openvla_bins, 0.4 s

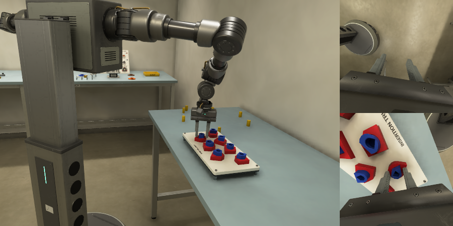R 147 98 1149, -4 95 31, -99 -8 11, 35. L -714 -187 1609, -5 95 31, -12 -31 94, 56. Base. Camera 1357, 4 -95 -31

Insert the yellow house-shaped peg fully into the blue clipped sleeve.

128 113 127 128 130 128 82 128 128 128 128 128 128 129 128 128 128
